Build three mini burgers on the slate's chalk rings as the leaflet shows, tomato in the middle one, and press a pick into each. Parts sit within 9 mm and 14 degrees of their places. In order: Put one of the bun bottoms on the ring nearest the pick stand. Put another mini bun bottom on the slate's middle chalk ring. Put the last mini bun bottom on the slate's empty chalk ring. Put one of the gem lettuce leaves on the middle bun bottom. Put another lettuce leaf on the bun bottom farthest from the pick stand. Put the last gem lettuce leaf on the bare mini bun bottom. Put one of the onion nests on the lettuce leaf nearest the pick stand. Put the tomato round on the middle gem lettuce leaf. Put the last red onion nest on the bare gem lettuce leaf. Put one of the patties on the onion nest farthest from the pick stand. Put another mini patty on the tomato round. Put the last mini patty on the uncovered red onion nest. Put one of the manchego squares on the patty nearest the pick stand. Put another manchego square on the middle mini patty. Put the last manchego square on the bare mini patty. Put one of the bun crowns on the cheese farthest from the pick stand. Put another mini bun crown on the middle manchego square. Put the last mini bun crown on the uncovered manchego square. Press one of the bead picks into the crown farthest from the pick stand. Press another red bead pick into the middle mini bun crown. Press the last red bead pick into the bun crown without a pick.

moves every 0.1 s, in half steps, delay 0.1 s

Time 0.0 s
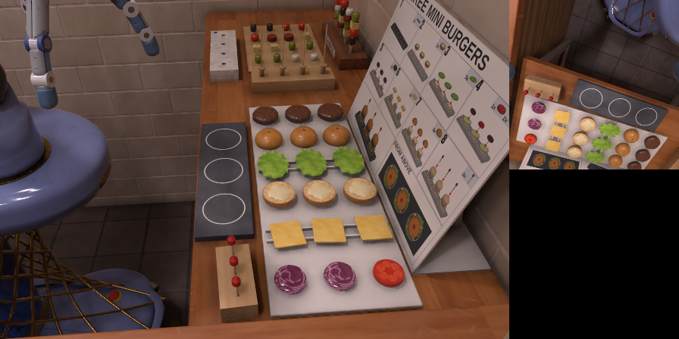C541 R449560367500600500510500600142t500418647i571541647m429541647e382508411

hold
B503500500
B511502500
B521504500
B529505500
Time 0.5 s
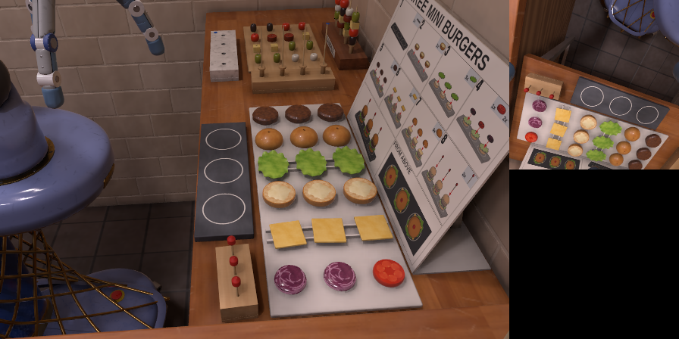C541 R454560368500600500510500600142t500418647i571541647m429541647e387507412

B535505500
B538506499
B538506499
B534506500
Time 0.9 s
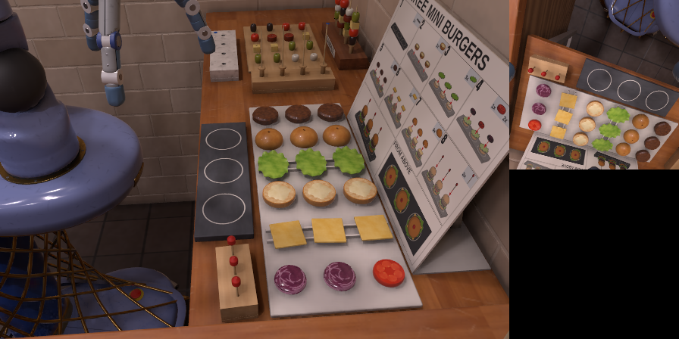C541 R469560368500600500510500600142t500418647i571541647m429541647e399507412

B528505500
B519503500
hold
hold
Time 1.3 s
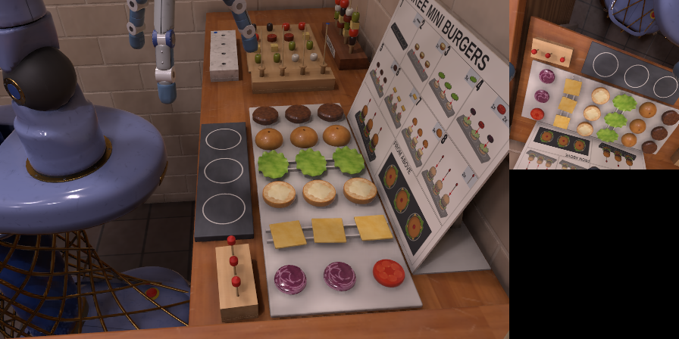C541 R480561369499600500510500600142t500418647i571541647m429541647e411508413

hold
hold
R512522508500498500500t500502500i498499500m502499500
R522544515500496500500t500508500i493496500m507496500
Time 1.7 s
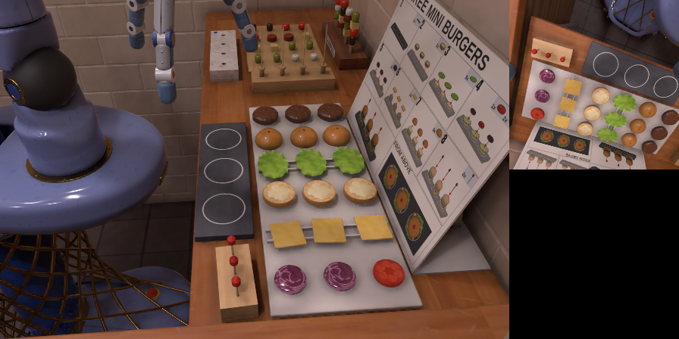C541 R480562370500600500509500600142t500419647i570540647m430540647e412508413

R531560520500494500500t500512500i490494500m510494500
R536566522500492500500t500511500i491495500m509495500
R536568522500494497500t500508500i491495500m509495500
R535572525500494497500t500506500i491495500m509495500
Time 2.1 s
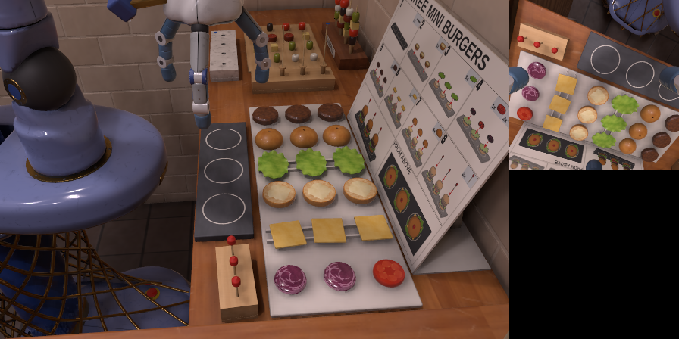C541 R487577374499600500504500600120t500432647i559534647m441534647e416508412

R537572526500492500500t500505500i491495500m509495500
R537570523500492500500t500505500i491495500m509495500
R537570523500494497500t500507500i491495500m509495500
R535570525500494497500t500508500i491495500m509495500
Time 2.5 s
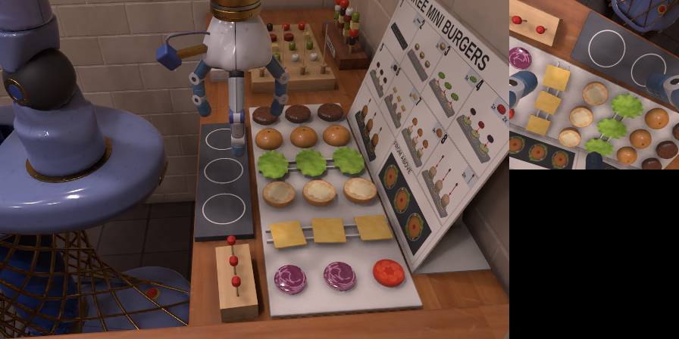C541 R495591379499600500499500600101t500438647i549528647m451528647e421509410

R537572523499492499500t500508500i490494500m510494500
R537570523499492499500t500508500i490494500m510494500
R537568523500494497500t500508500i496498500m504498500
R534568523501494499500t500508500i496498500m504498500
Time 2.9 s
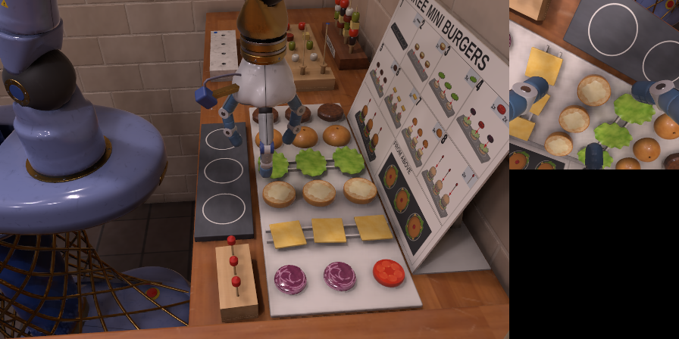C541 R503607384499600500494500600077t500448647i538522647m462522647e431511407

R530558519500494500500t500509500
R523544514499496499500t500505499i490494498m510494498
R511524509i499499500m501499500
R503506503t500502500
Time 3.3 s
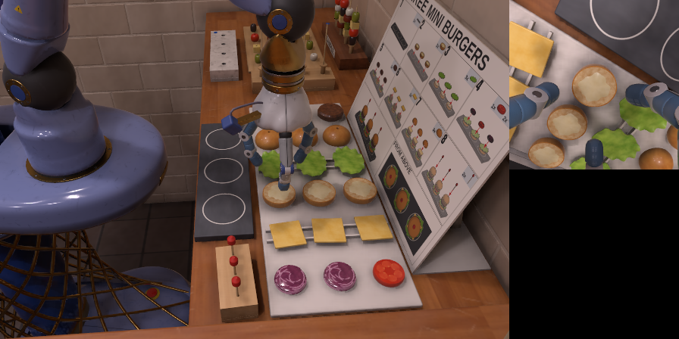C541 R509619388499600500490500600062t500457647i532519646m468519646e440515405

R500500500
Ri502501500m498501500
R500502500
R499514499500498500500
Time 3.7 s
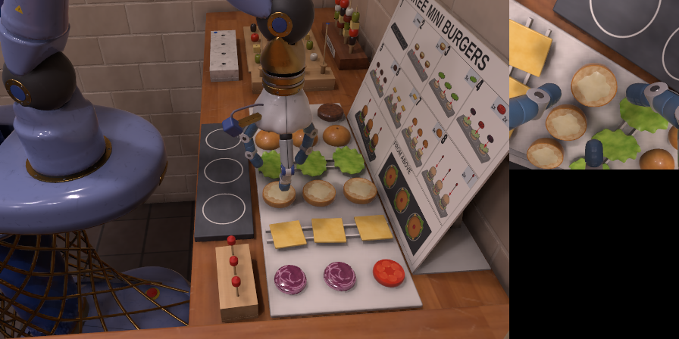C541 R509619389500600500490500600065t500459647i535520647m465520647e441515405

R497528497
R499534499
R499534499
R499534499
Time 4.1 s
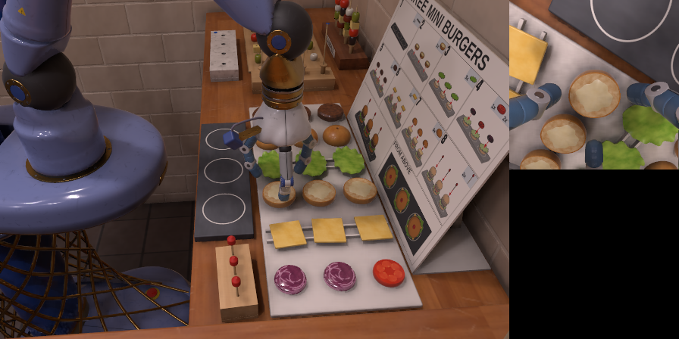C541 R509627388500600500489500599066t500459647i535520647m465520647e444517404

R500532500
R500526500
R499522501
R500512500
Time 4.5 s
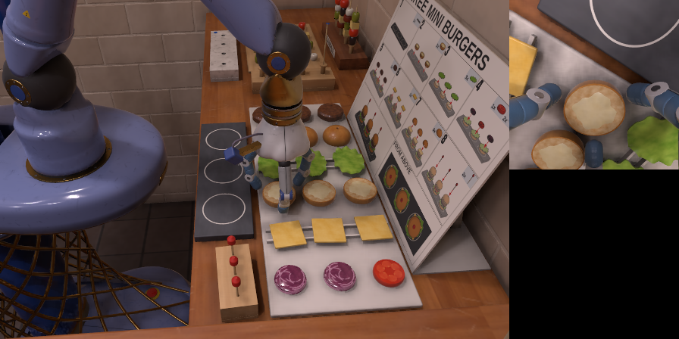C541 R509632388500600500489500599066t500459647i535520647m465520647e447518403

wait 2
Rt500503500i497499500m503498500
Rt500505500i495497500m505497500
Rt500505500
Rt500506500i495497500m505497500
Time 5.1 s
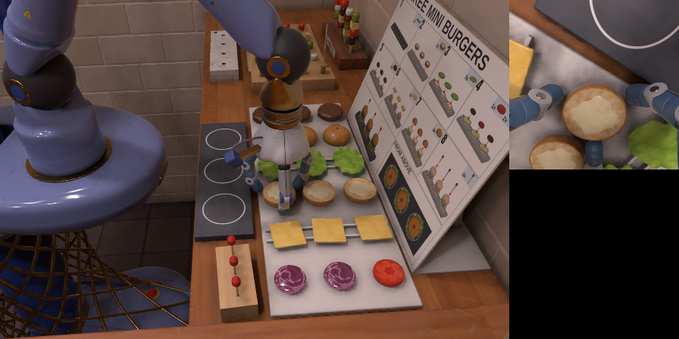C541 R509633388500600500489500599061t500462647i533519647m467519647e447519402

R500500500500498500500t500506500i495497500m505497500
Rt500502499i498499499m502499499
Rt500503498i495497498m505497498
hold
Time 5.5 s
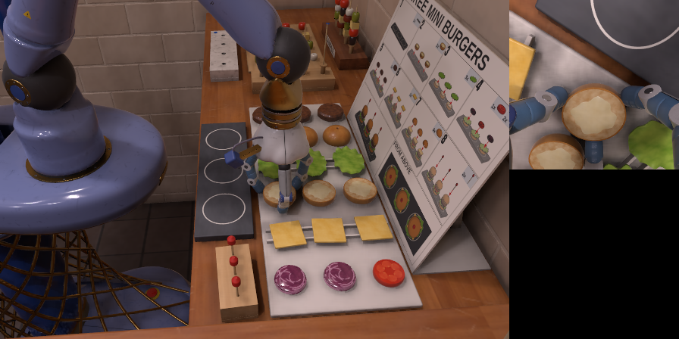C541 R509633388500600500488500599054t500465647i530518647m470517647e447519402

R499498499
R499488499
R500474500
R500460500
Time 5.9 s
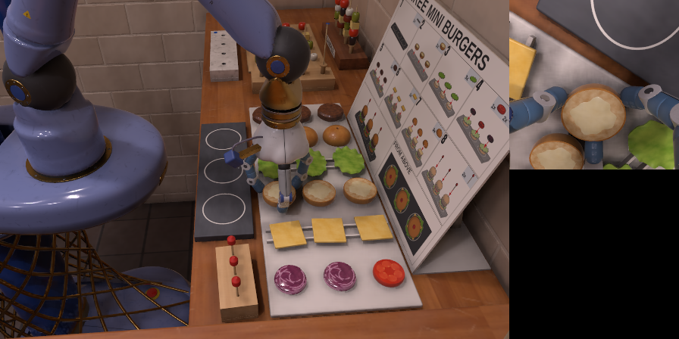C541 R508632388500600500488500599054t500465646i530517646m470517646e447518403

R500456500
R500470500
hold
hold
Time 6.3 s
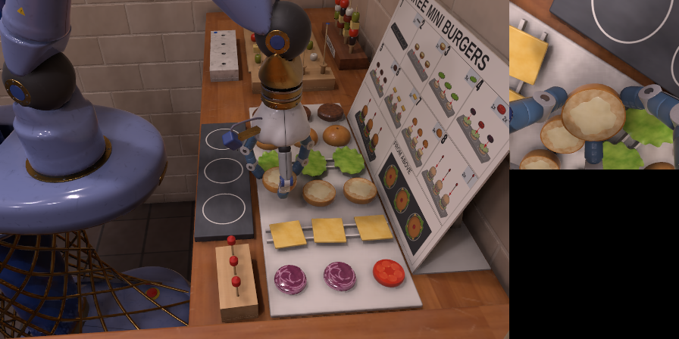C541 R508624388500600500488500599054t500465646i530517646m470517646e443516404

hold
R476504494
R450508486
R430510479
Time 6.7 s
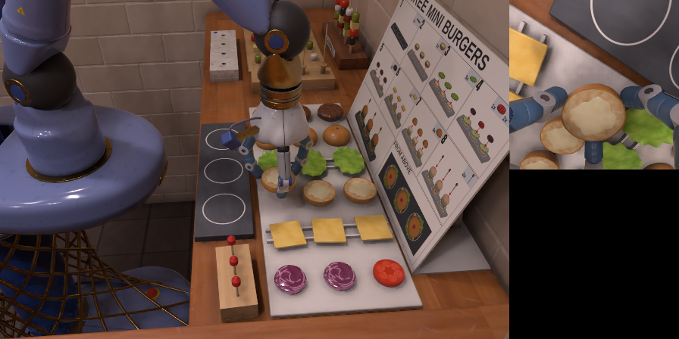C541 R505625387500600500488500599054t500465646i530517646m470517646e440515404

R422512476
R425512479
R434514481
R460520488
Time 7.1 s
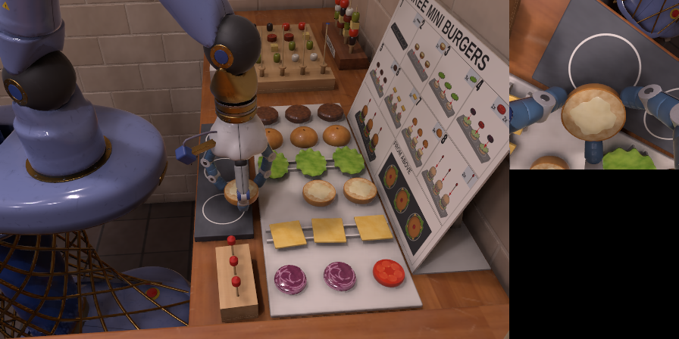C541 R490627383500600500488500599054t500465646i530517646m470517646e432512405

R482526495
R496518498
hold
hold
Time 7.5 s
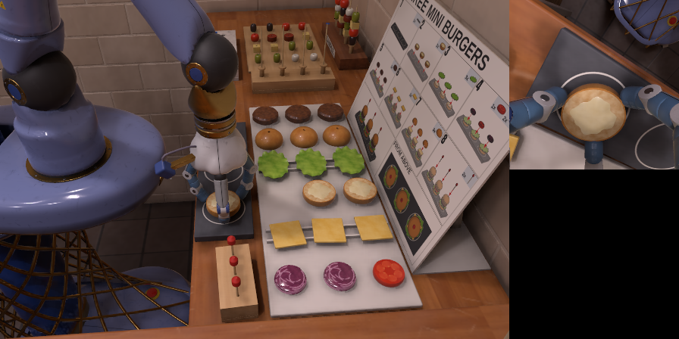C541 R485632381500600500488500599054t500465646i530517646m470517646e431512404

R500500500t500503500i497498499m503498499
R500502500t500501500i499499500m501499500
Rt500499500i501500500m499500500
R500496500t500499500i501501500m499501500
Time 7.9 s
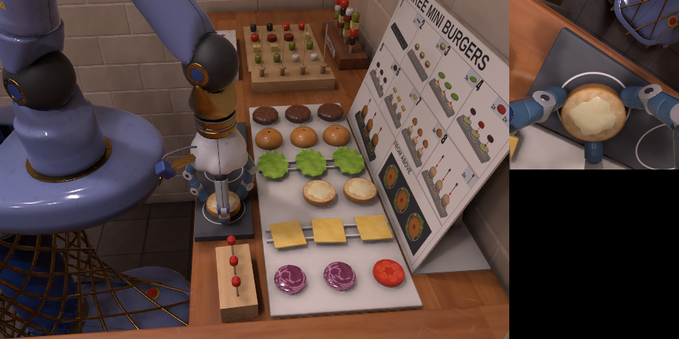C541 R485632381500600500488500599054t500464646i530517646m469517647e432512404

R501478501t500498500i502501500m498501500
R510460502t500497500i502502500m498502500
R542462508t500496500i504502500m496502500
R576476513500498500500i503502500m497502500
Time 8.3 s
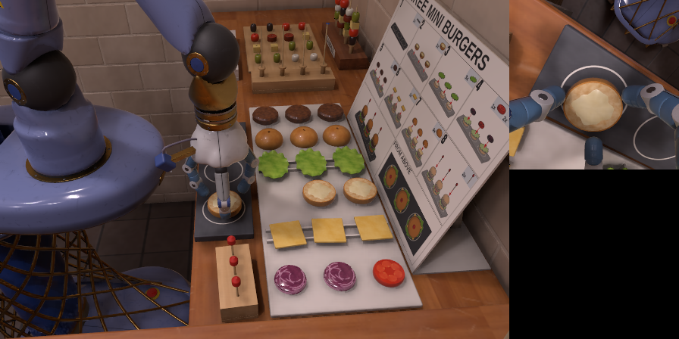C541 R485627381500600500488500599059t500462646i532518647m468518647e429511405

R595490517
R601496520501498499500
R602498518501496499500
R602500518
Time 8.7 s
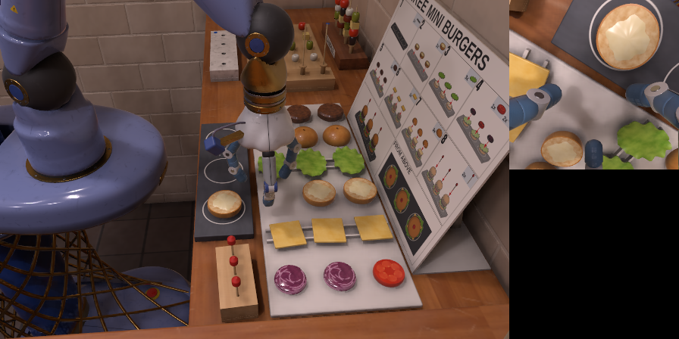C541 R508624385499600500487500599065t500459646i535520647m465520647e445517402

R588500518499498499500
R569500514
R539500508500498497500
hold
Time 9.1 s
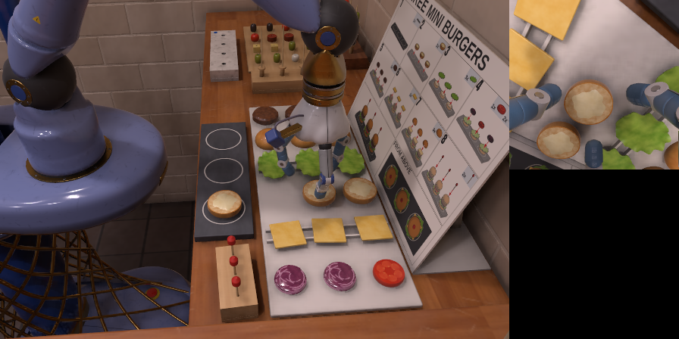C541 R524624388499600500485500599065t500459646i535520647m465520647e454523402

hold
hold
R501524499
R500548500
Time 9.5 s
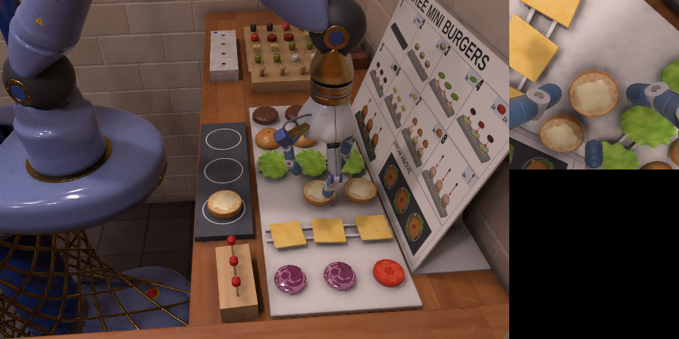C541 R526624389500600500485500599065t500459646i535520647m465520647e455523401

R500546500
R500532500
R500516500
hold
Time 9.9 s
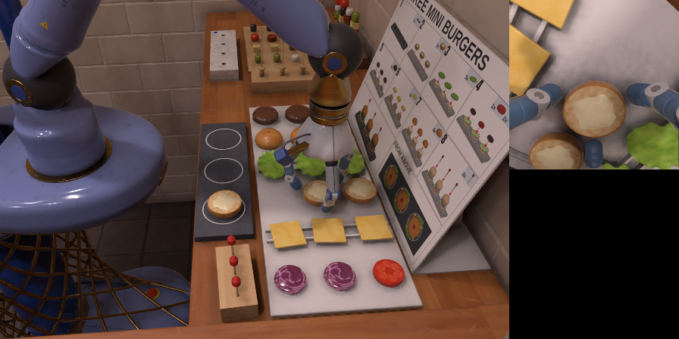C541 R526633389500600500485500599065t500459646i535520647m465520647e459526400

hold
hold
Rt500505500i496498500m504498500
hold
Rt500505500i496498500m504498500
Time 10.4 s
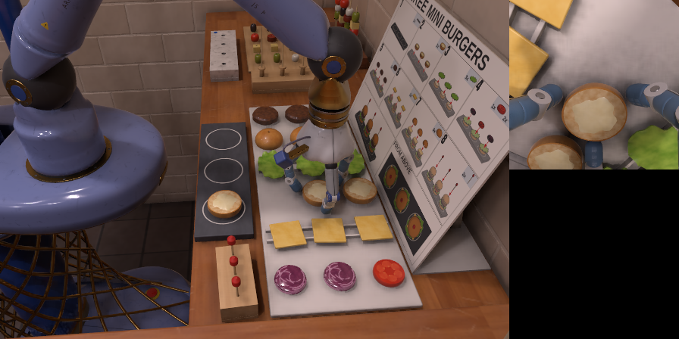C541 R526634389500600500485500599061t500462646i533519647m466519647e459526400

Rt500505500i496498500m504498500
Rt500505500i496498500m504498500
Rt500501500i499499500m501500500
Rt500503499i495497499m505497499
hold
R499494499
R497482500
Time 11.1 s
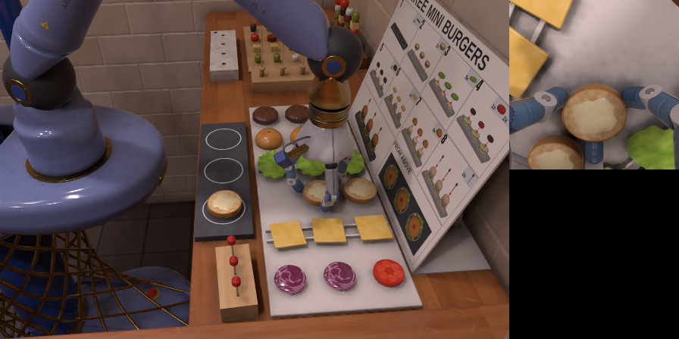C541 R526633389500600500485500599054t500466647i530518647m470518647e459526400

R499468501
R500454500
R500460500
hold
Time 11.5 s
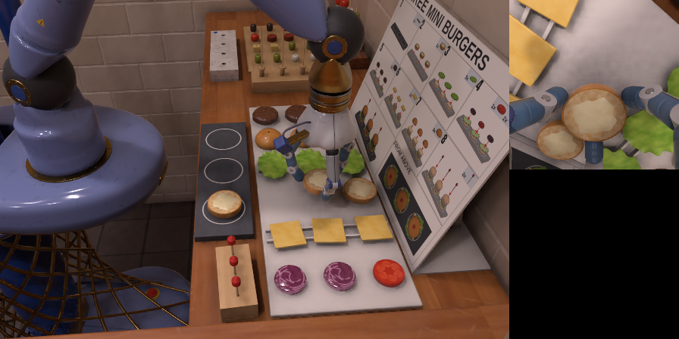C541 R526626389500600500485500599054t500466647i530518647m470517647e456524401

hold
R500500500
hold
R488500505
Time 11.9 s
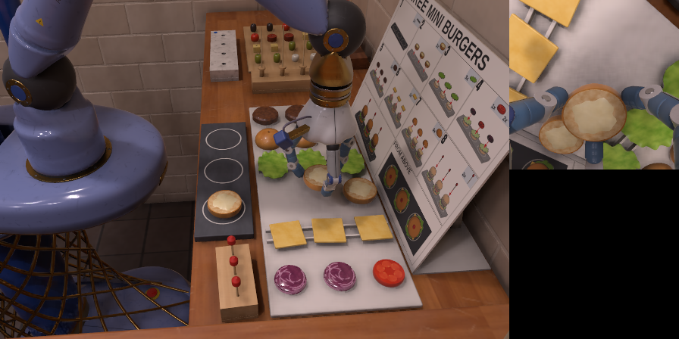C541 R526624389500600500485500599054t500466647i530518647m470517647e455523401

R467504514
R442504522
R426504529
R419506532
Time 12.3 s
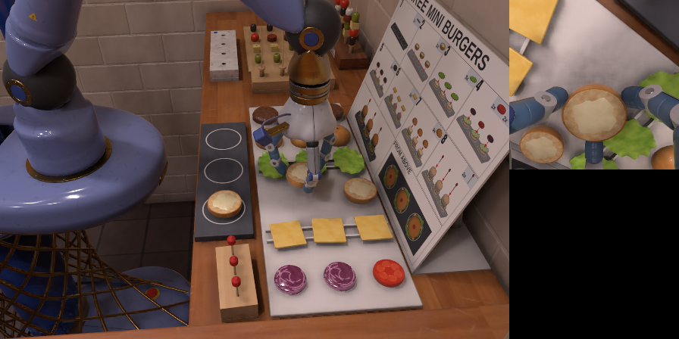C541 R517625393500600500485500599054t500466647i530518647m470517647e450520403

R417506534
R415506534
R413506535
R419508532
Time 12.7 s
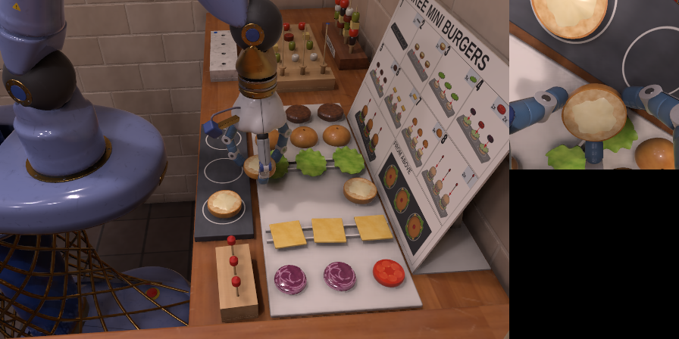C541 R498627400501600500485500599054t500465647i530518647m470517647e437513408

R426508529i496496498
R448514520
R474522510
R491522505
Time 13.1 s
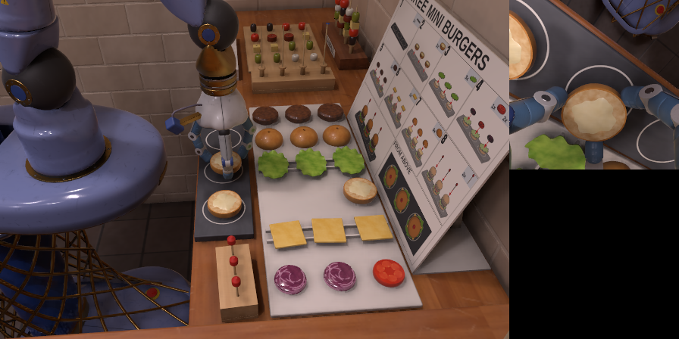C541 R484630405501600500484500599054t500465647i531517646m470517647e426510412

R499510501
Ri496498499m503498498
hold
hold
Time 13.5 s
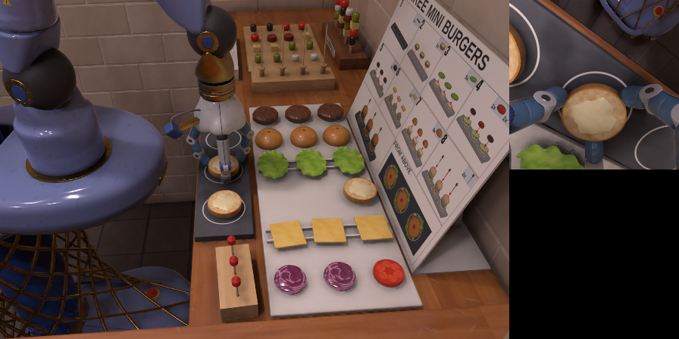C541 R483632406500600500484500599054t500465647i530517646m470517646e428510411

R500500500t500502500i498499500m502499500
R500502500t500499500i500499500m500500501
Ri501500500m499500501
R500498500t500498500i502501500m499501500
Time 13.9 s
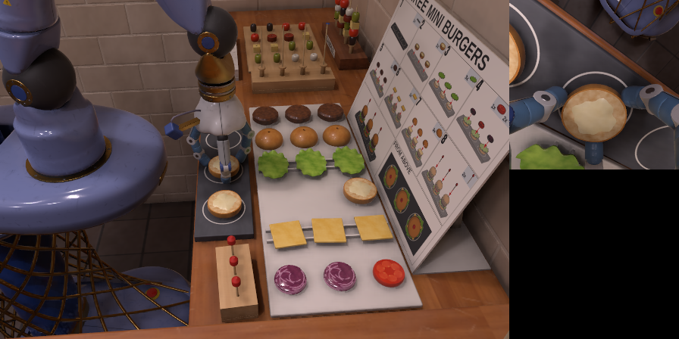C541 R483632406500600500485500599055t500464647i531518646m469518647e428510411

R500478500t500498500i502501500m498501500
R509460498500498500500t500497500i503501500m498502500
R539462489500492500500t500496500i503502500m496502500
R572476481500486500500
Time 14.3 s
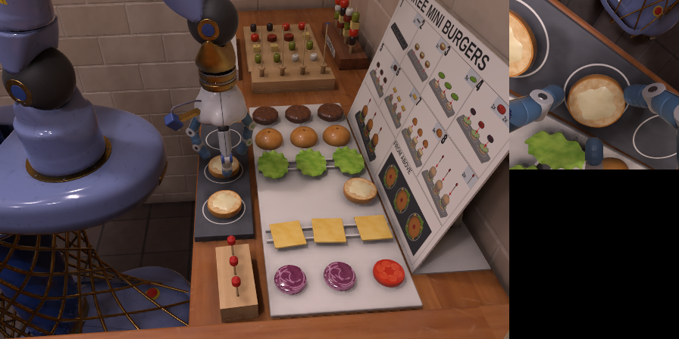C541 R485626405500600500483500599061t500462647i534519647m467519647e425509412

R589490477500484500500
R595496474500482500500
R598498474499482499500
R601500474500482497500
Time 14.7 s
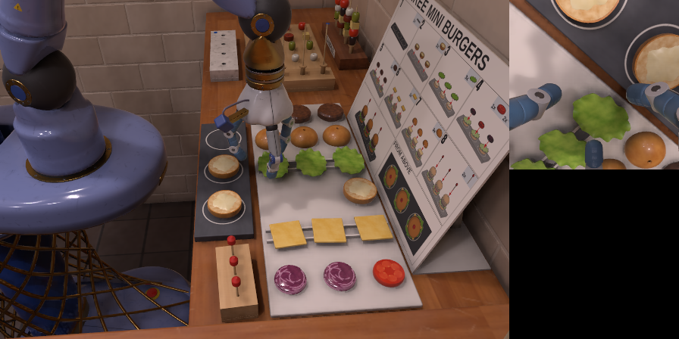C541 R508624399499600500469500595065t500459647i535520646m465520647e441515406

R599500476500482497500
R598500474499482499500e570544485
R598500474499484499500
R596500476500484497500
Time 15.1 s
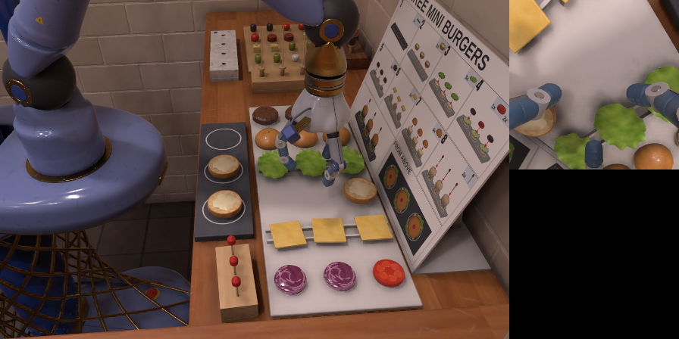C541 R527624394499600500457499590065t500459647i535520646m465520647e454522403

R582500478500484497500
R566500484500488497500
R537500491499494499500
R513500496
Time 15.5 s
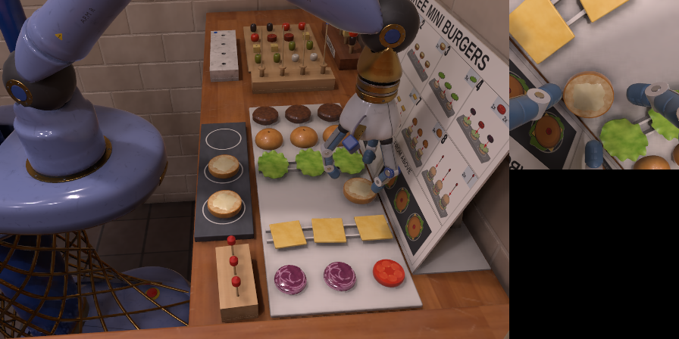C541 R543624390499600501449499586065t500459647i535520646m464520647e467534399

hold
R499500501500500497500
hold
hold
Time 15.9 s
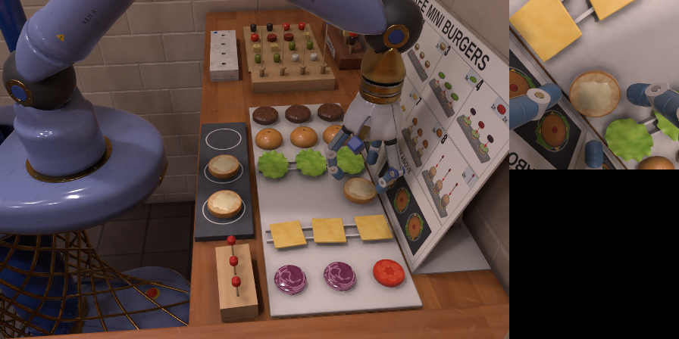C541 R544624390500600500448500586065t500459647i535520646m464520647e468535399

R500522500
R500546500
R500544500
R500532500
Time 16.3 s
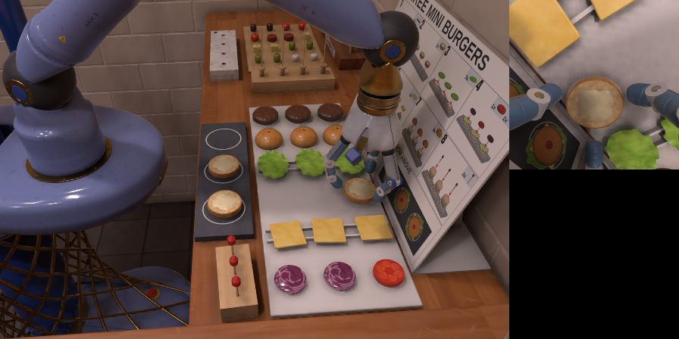C541 R544630390500600500448500586065t500459647i535520646m464520647e469536398

R500516500
hold
hold
hold
Rt500505500i496498500m505498500
